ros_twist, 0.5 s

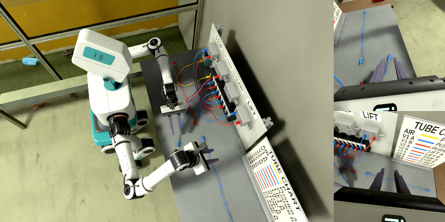R 462 -497 1102, 66 10 -74, 15 -99 0, 37. L 347 -277 930, -3 -67 -75, -100 4 0, 33. Base. Camera 226 -708 2109, 8 44 -90, 97 -24 -3

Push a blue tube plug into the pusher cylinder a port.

right_twist: {linear: {x: -0.001, y: -0.006, z: -0.001}, angular: {x: 0.00, y: 0.00, z: 0.00}}
right_gripper: {position: 0.034}
left_twist: {linear: {x: 0.000, y: -0.011, z: -0.032}, angular: {x: 0.00, y: -0.01, z: -0.09}}
left_gripper: {position: 0.033}
cmd_vel: {linear: {x: 0.000, y: 0.000}, angular: {z: 0.000}}
